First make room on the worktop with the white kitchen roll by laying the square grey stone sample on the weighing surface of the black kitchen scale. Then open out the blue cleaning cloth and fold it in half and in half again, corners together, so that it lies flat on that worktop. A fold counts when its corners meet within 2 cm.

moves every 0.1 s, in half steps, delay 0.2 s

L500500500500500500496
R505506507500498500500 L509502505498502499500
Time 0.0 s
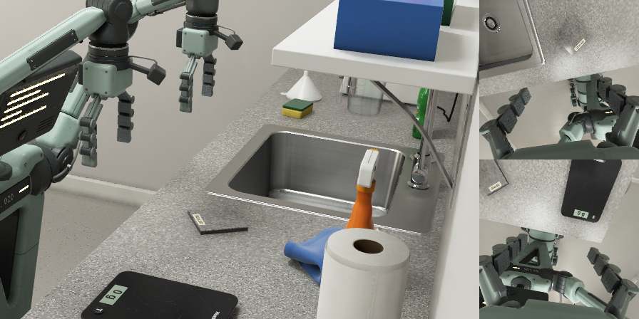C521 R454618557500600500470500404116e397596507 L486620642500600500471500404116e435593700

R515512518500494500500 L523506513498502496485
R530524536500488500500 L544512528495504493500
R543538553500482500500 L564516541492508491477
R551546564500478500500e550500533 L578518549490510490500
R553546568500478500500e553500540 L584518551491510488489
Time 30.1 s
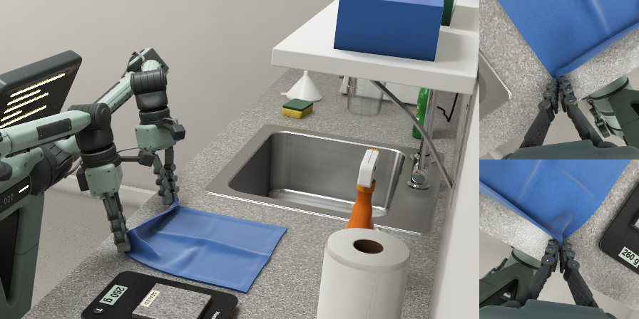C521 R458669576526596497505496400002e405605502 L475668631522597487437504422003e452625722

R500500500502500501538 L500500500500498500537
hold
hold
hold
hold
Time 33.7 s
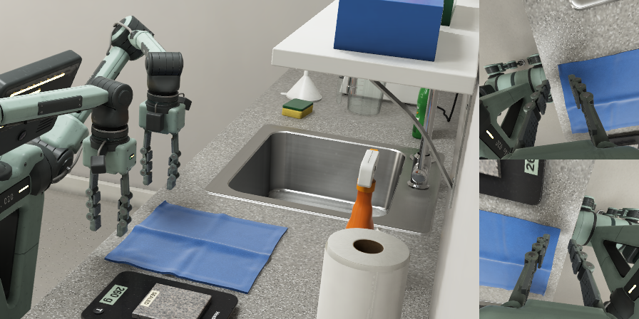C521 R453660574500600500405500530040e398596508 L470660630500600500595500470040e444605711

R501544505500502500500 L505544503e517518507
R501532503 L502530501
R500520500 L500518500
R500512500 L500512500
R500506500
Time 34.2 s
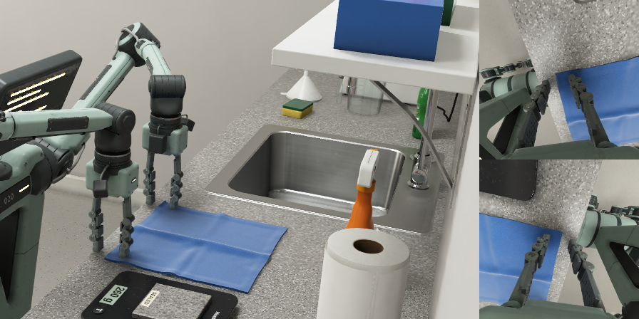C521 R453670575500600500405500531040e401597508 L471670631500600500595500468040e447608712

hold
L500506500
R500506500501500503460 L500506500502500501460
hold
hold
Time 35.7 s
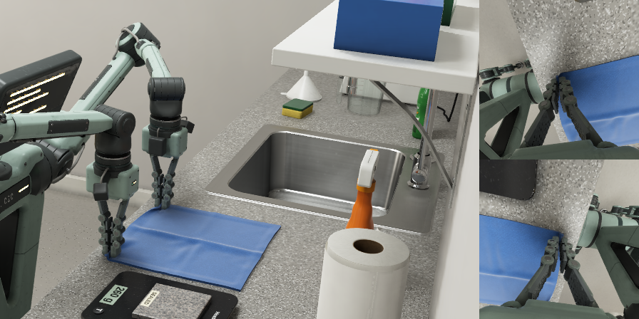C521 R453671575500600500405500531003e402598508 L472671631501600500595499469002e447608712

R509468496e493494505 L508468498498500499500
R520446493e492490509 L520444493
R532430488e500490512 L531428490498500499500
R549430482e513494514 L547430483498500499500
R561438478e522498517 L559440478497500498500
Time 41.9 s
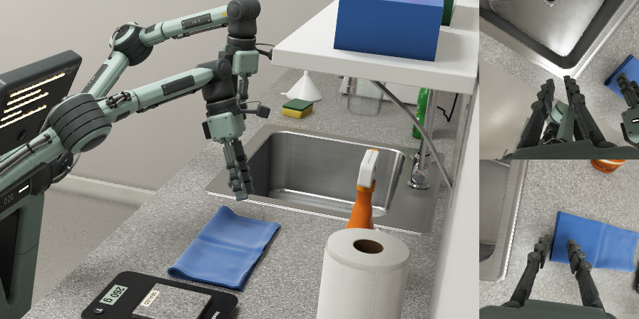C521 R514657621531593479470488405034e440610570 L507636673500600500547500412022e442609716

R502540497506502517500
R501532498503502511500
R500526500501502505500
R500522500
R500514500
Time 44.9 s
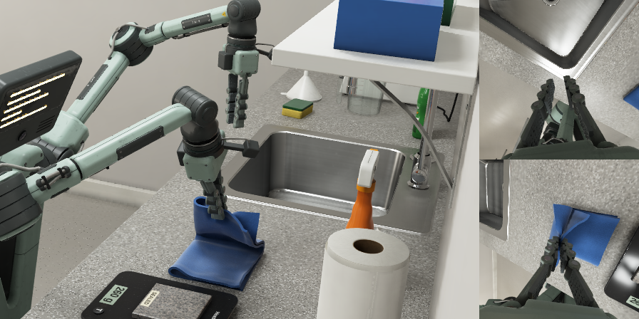C521 R501650575520589540476544414004e424622501 L508636673500600500547500412022e442609716

R484550452526498499500e456566445
R490546469523498500500e467556460
R495540481519498499500
R497532489514498499500
R498520492510498499500
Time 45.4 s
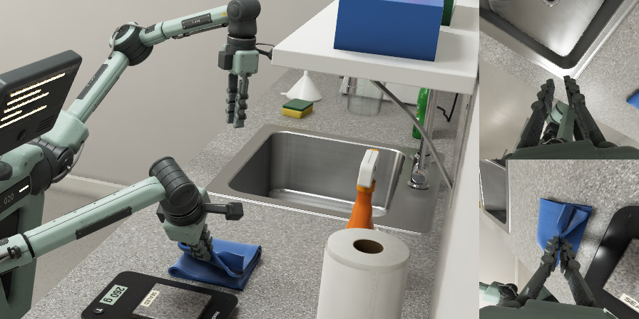C521 R496663560521576562478565427004e411639483 L508636673500600500547500412022e442609716

R499510495
hold
hold
R500500500500500500520
hold
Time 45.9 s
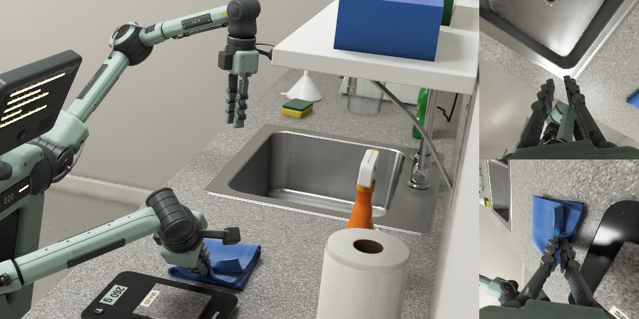C521 R495668558520571567479570432004e409645480 L508636673500600500547500412022e442609716

hold
hold
hold
hold
hold
R499496495
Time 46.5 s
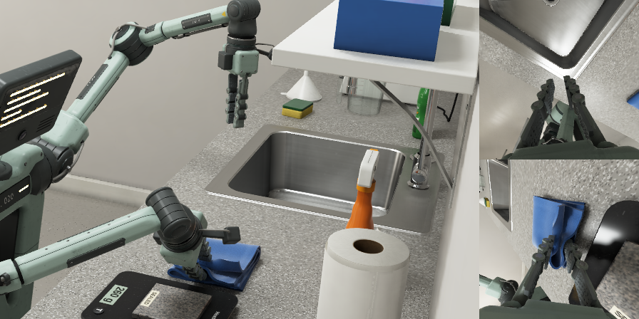C521 R495667558521571567479570432024e409645480 L507636673500600500547500412022e442609716

R495488488
R493476480
R493468473
R491462472
R491462476
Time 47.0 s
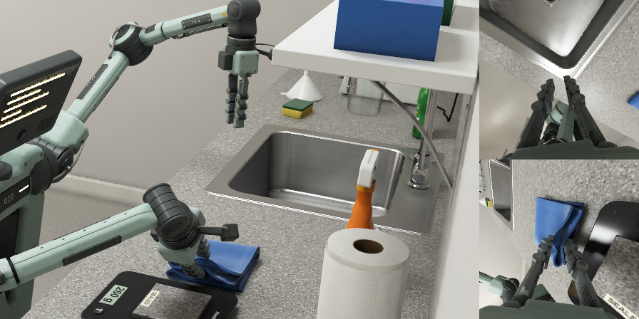C521 R494664554521571567479570432024e407644480 L508636673500600500547500412022e442609716

R493470484
R499480490
R500490496
hold
hold
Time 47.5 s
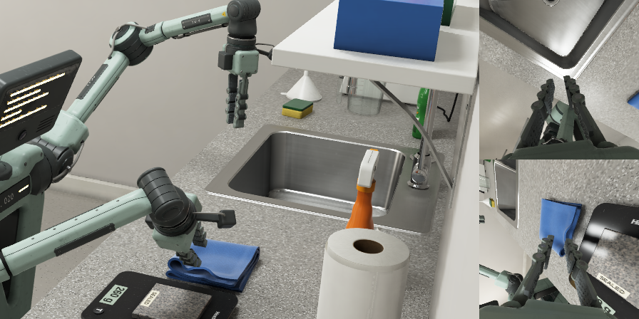C521 R493656549521571567479570432024e406642479 L508636673500600500547500412022e442609716

R497500510488500505503e506478510
R491502523474500508508e519456523
R487502539454500515500
R484504548440500521512
R482504555432500521500
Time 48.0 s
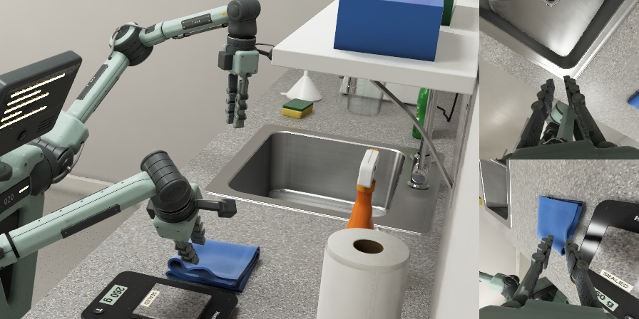C521 R491656554516584553476555420032e411634485 L507636673500600500547500412022e442609716

R482506552435500520500e562412600
R484514539447500516500
R488524528463500511500
R495536513480500507500
R499542506494500503503
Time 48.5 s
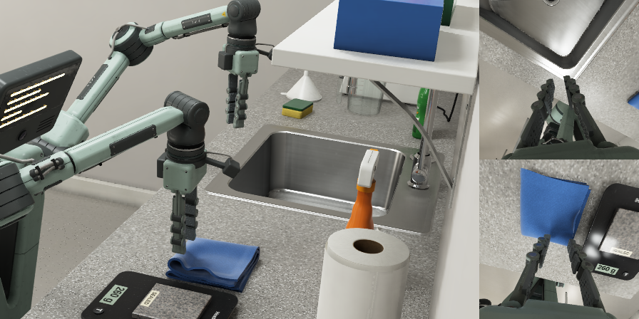C521 R487659566501600503471503404038e425615507 L507636673500600500547500412022e442609716

R500540500
R500530500
R500502500
R498472499
R494446494e485478505
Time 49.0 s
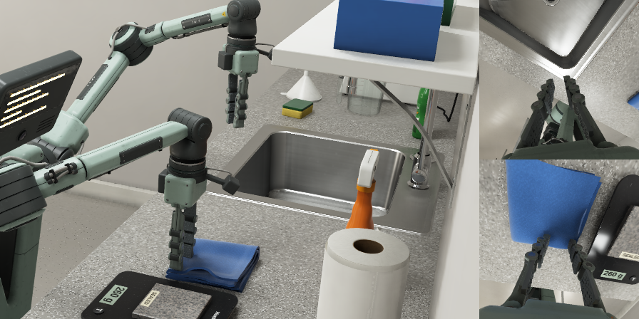C521 R486667566499600500471499404040e427617507 L507636673500600500547500412022e442609716

R486432485e476472502
R467430469
R451436453
R441440443
R436442438500500500500e429480466
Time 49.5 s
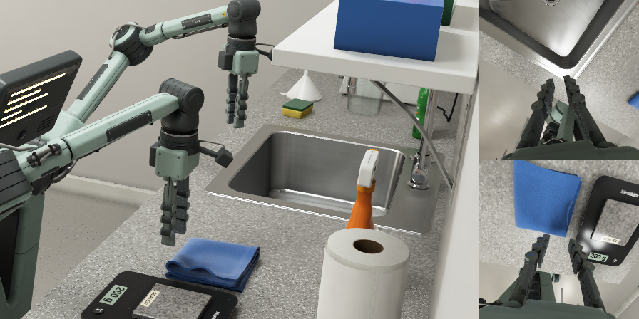C521 R481652561500600500471500404040e422613507 L508636673500600500547500412022e442609716

R436444438e420472475
R439444442e421470485
R451456453e441480489
R467472469e466492492
R484488484
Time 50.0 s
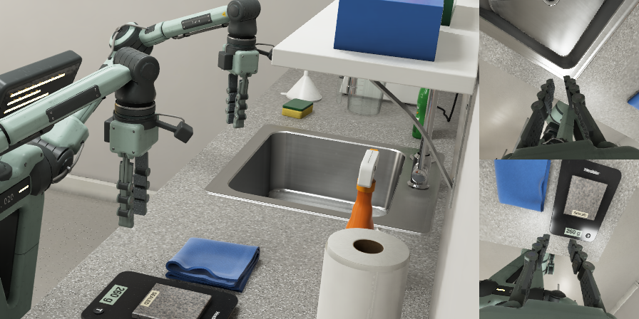C521 R465636545501600501471501404041e403607498 L507636673500600500547500412022e442609716

hold
hold
hold
hold
hold
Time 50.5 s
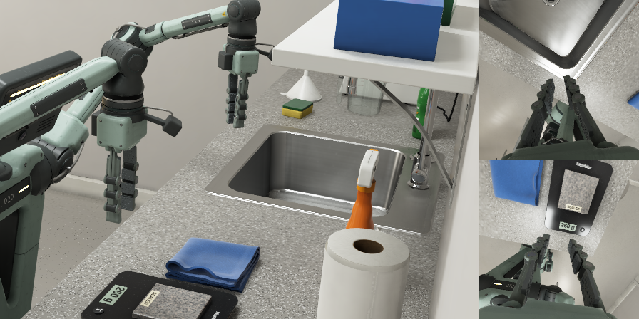C521 R462634542500600500471500404040e398606497 L508636673500600500547500412022e442609716

hold
hold
hold
hold
hold
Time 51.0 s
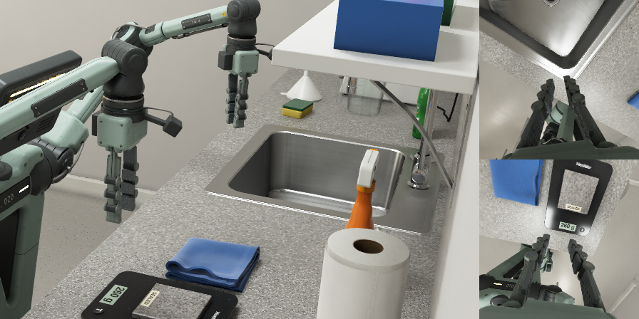C521 R462634542500600500471500404040e398606497 L508636673500600500547500412022e442609716

hold
hold
hold
hold
hold
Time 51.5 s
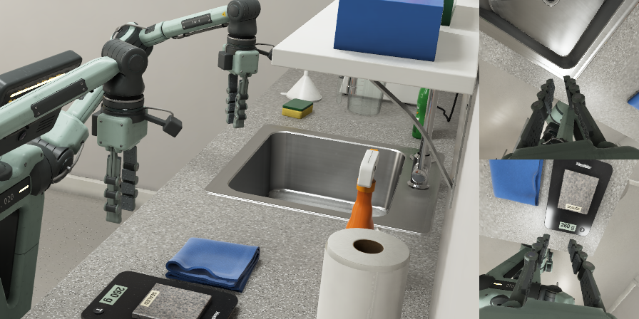C521 R462634542500600500471500404041e398606497 L508636673500600500547500412022e442609716

done
